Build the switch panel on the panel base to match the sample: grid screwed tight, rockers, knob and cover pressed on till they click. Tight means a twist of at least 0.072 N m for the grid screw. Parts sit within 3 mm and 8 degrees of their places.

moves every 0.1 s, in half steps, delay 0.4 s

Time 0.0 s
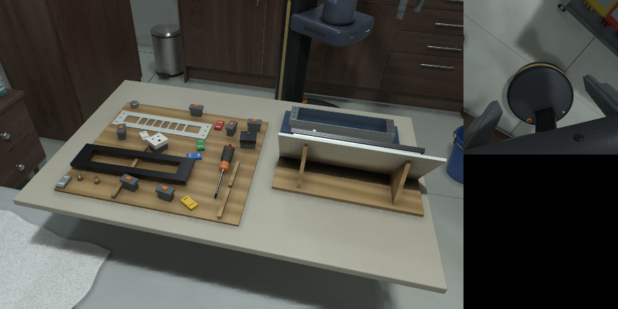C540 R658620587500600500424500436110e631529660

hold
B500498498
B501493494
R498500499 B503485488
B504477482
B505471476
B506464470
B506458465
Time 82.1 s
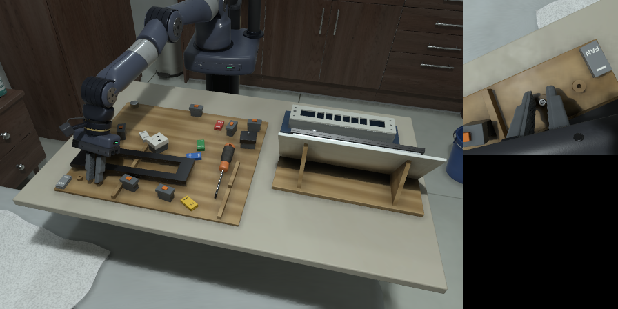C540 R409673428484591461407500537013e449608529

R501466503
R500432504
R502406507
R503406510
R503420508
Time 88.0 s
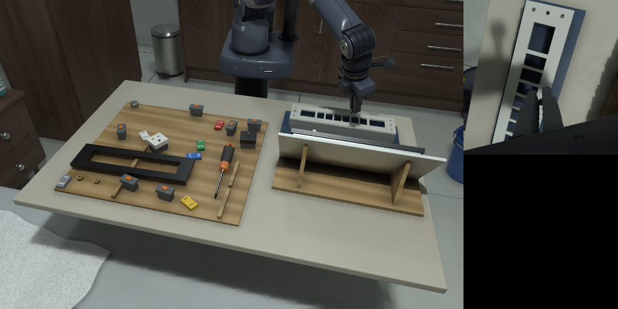C540 R594652481524595518535509407008e548561541

R525540503
R506528502
hold
hold
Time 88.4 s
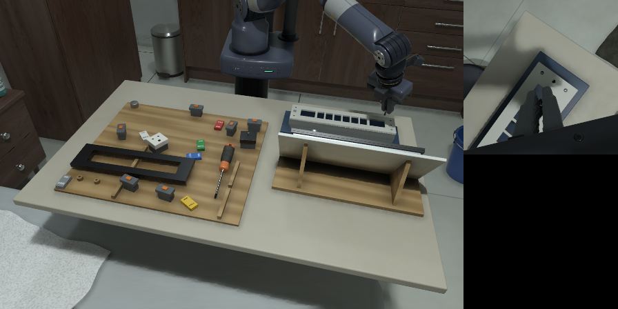C540 R618654483530592527564502423008e560574537

hold
R501500498
R504504495501500498500
R506510496
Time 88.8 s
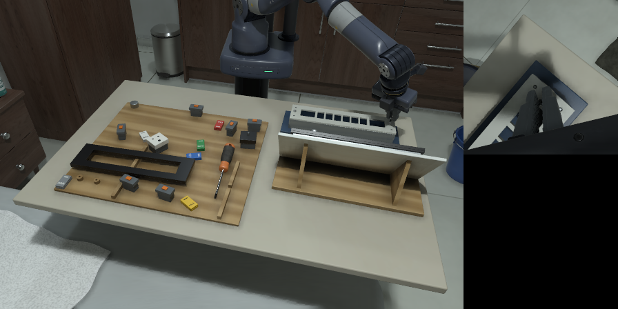C540 R621660483531591528566500425008e562579535

R500510500
R499506502
hold
hold
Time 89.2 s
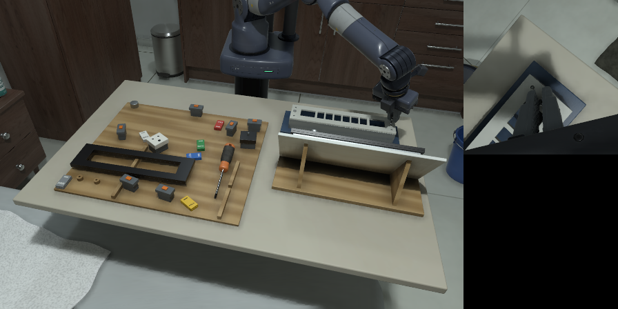C540 R622661482532591528566500425008e562580535

hold
R499502502
R499506502
hold
R497500501
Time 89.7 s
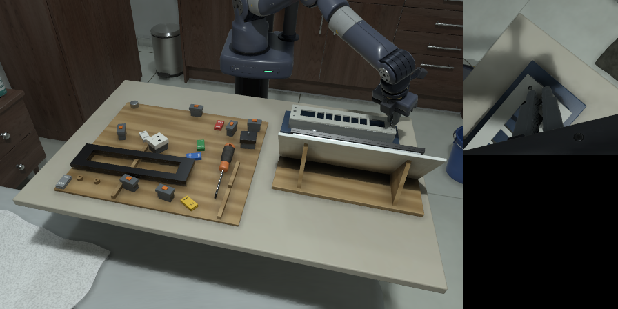C540 R622662482532591528566500425008e562582534

hold
hold
R497500501
R497502501500500500514
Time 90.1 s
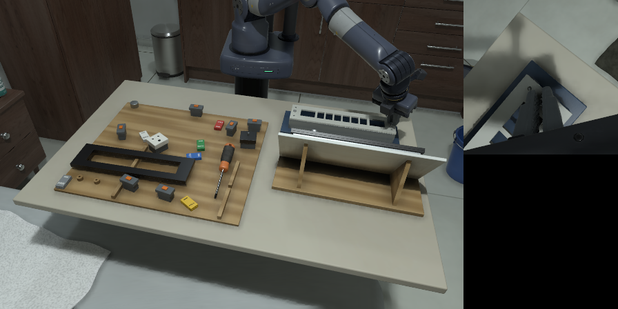C540 R622663482532590528566500425008e563582534

R497502501500500500511
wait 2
R499500502497496501500
R499500502487480499500
R499500502477458499500
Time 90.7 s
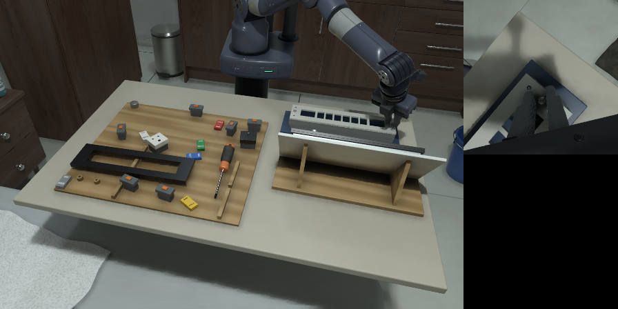C540 R622664482532590528566500425020e563583534

R497500501467436502500
R496500499462422504500
R495502496461414506500
R495502496464412509500
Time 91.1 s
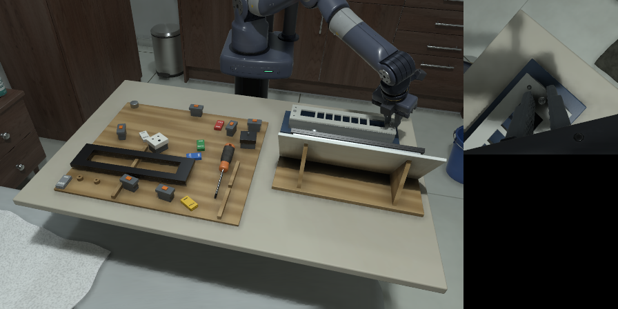C540 R622664482530591527571498429019e563582534

R497502497471416512500
R498500499478424513500
R497498501483444510500
R497496501490464509500
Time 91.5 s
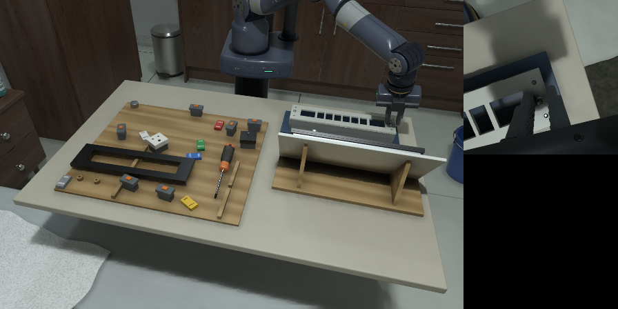C540 R622664482514598513598488487019e568578540

R497498501496482505500
hold
hold
R499496502500500500500
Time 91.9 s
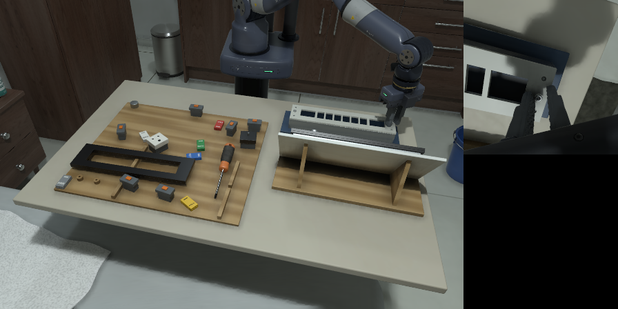C540 R621665481503600502594497534019e570577542

hold
R499498502500500500495
R497498501
R496498500498500499486
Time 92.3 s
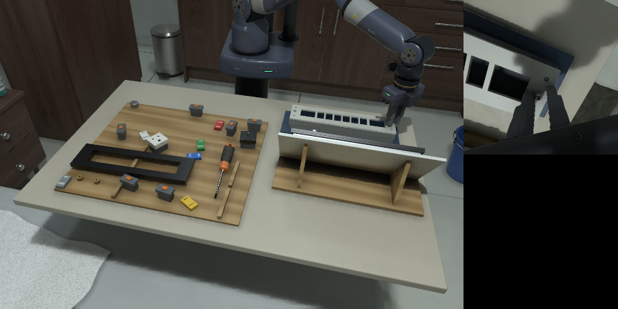C540 R621665481500600501591500541019e571578543

hold
R499498502
hold
R499498502501508498500
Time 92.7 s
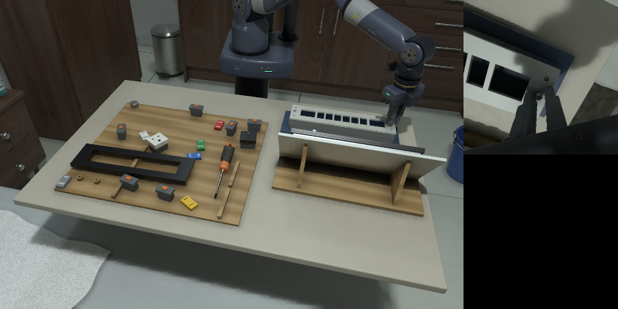C540 R621664481500600500591500541010e571578543

R499498502501550498500
R499498502500594500500
R499498502500616500500
R499498502501618498500
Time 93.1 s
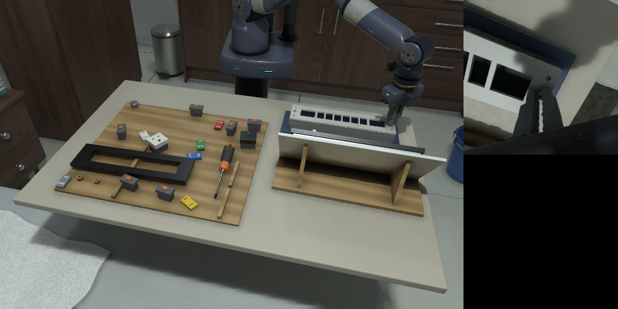C540 R621664481500600500592500539008e571577543

R499498502501620498500
R499498502500620500500
R499498502500620500500
R499498502501620498500
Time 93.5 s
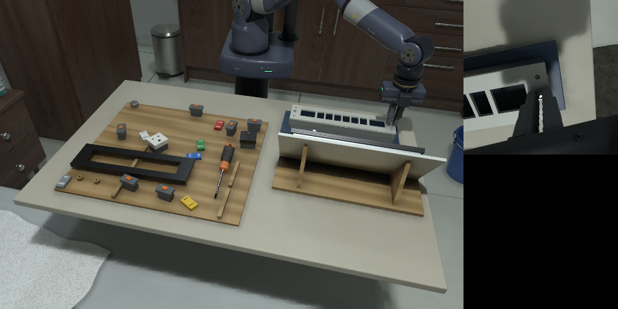C540 R621665481500600500597500474008e571577543

R499498502501620498500
R499498502501620498500
R499498502500620500500
R499498502500620500500
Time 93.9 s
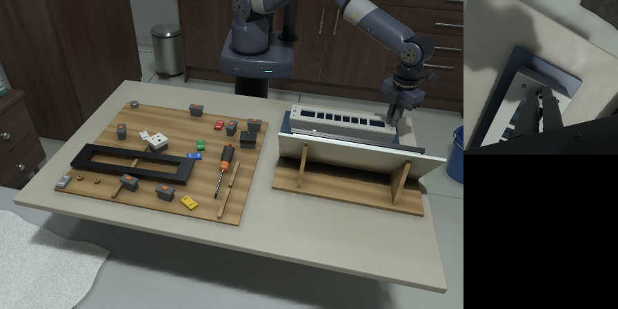C540 R621665481500600500530500405008e571577543

R499498502501620498500
R499498502501620498500
R499498502501622498500
R499498502501620498500
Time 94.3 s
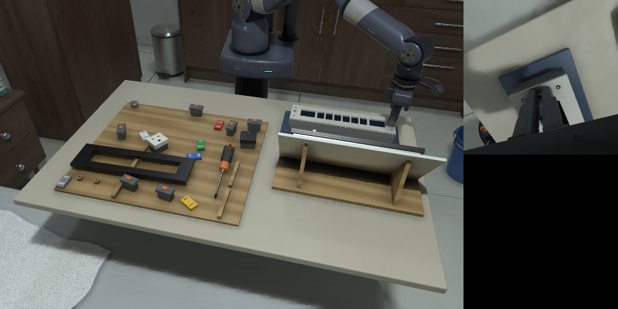C540 R621665481500600500454500411008e571577543

R499498502501620498500
R499498502501618498500
R499498502501620498500
R499498502500620500500
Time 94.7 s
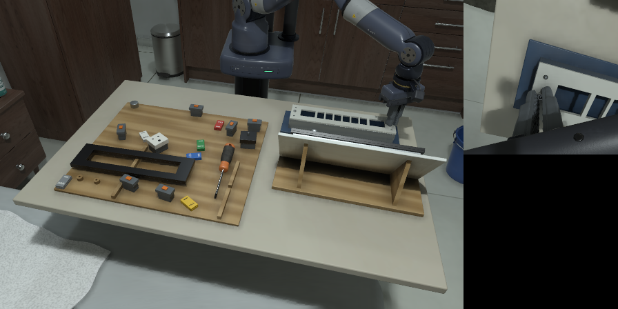C540 R621665481500600500400500492008e571577543

R499498502500620500500
R499498502501620498500
R499498502501622498500
R499498502500620500500
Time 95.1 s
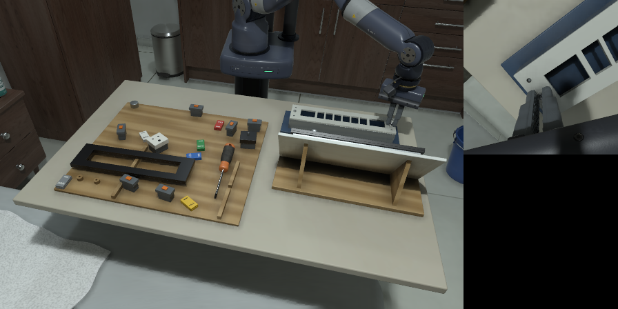C540 R621665481500600500424500565008e571577543

R499498502500620500500
R499498502500612500500
R499498502500570500500
hold
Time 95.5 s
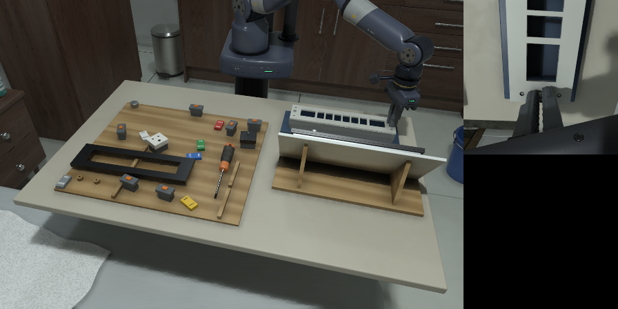C540 R621665481500600500503500600008e571577543

hold
hold
R499498502501500498514
R499498502501500498506
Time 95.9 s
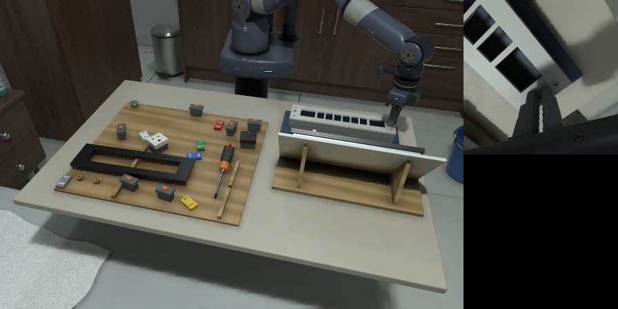C540 R621665481500600500562500578008e571577543

hold
hold
R497498501500474500500
R497498501500426500500
R497498501498392499500
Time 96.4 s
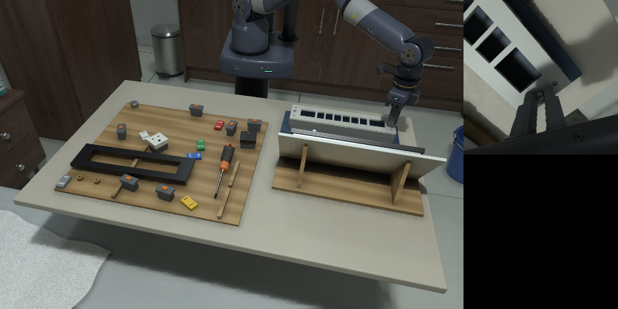C540 R621665481500600501562499578014e571577543

R499498502498382499500
R499498502498378499500
R499498502500378500500
R497498501500380500500
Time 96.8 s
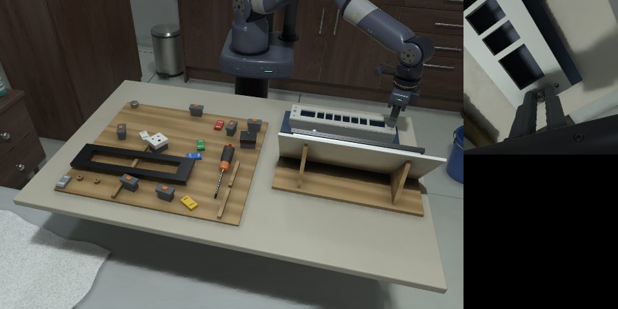C540 R621665481500600501541499591014e571578542

R497498501500378500500
R497498501498378499500
R499498502498380499500
R499498502500380500500
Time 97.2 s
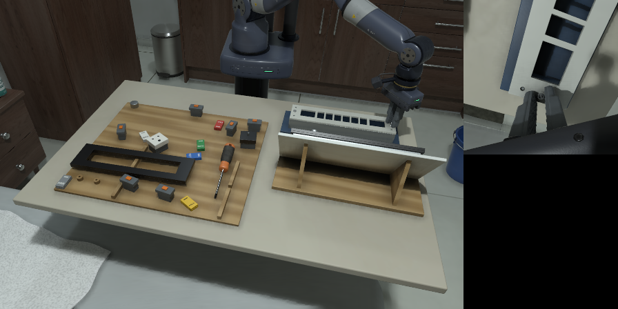C540 R621665481501600500455500589014e571577543

R499498502499380502500
R497498501498380499500
R499496504498380499500
R497496503500380500500
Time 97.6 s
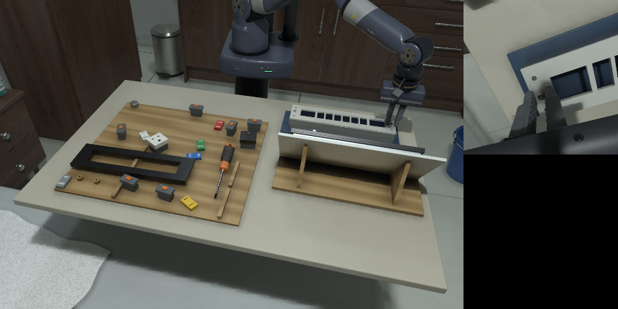C540 R621665481501600500402501520014e571577543

R499498502500378500500
R499500502500380500500
R499498502498378499500
R497498501498380499500
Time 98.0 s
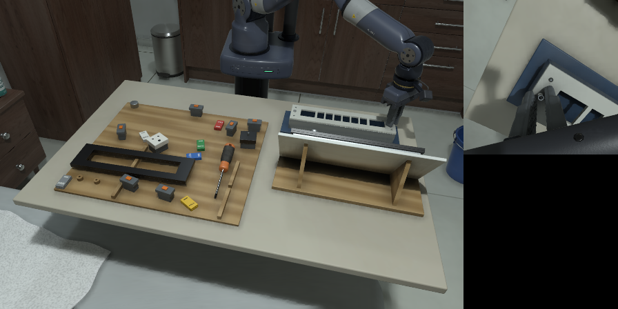C540 R621665481501600500423500436014e571577543

R497498501497380501500
R497498501499380502500
R499496502500380500500
R499498502500380500500
